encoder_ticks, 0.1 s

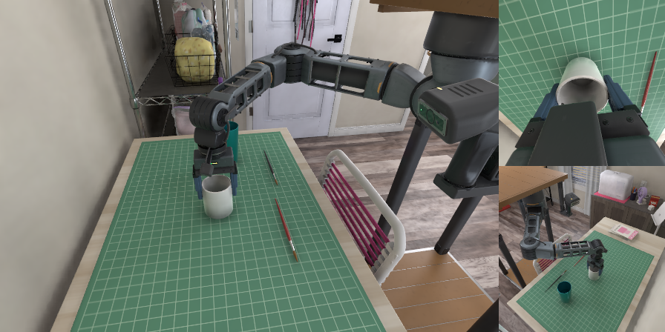R joints 50 93 -96 101 -88 84 -39, 848 -33 72, 0 0 -100, -100 0 0, 80. Torso joints 272. Camera 840 531 535, -12 -82 -57, -99 15 -1
2618,3107,957,3201,1047,3000,1604,80,272

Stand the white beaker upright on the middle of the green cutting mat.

2619,3107,957,3202,1046,2998,1604,94,272
